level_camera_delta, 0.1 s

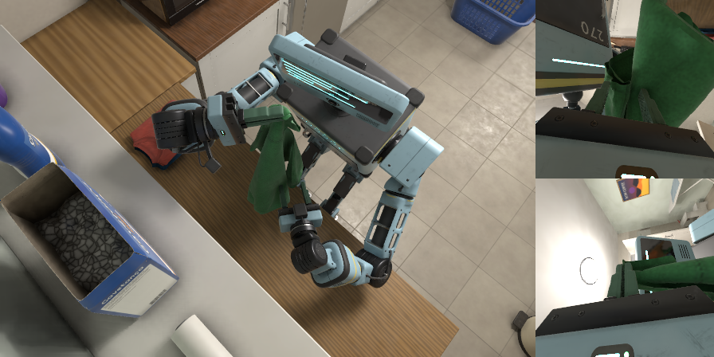R 29 586 381, 98 -17 7, 17 99 0, 3. L 87 957 375, -16 21 96, -99 0 -16, 51. Base. Camera 2134, 2 92 39, 100 -2 0

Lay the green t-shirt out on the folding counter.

R500500500500500500498 L504499503500500500487 B500500500
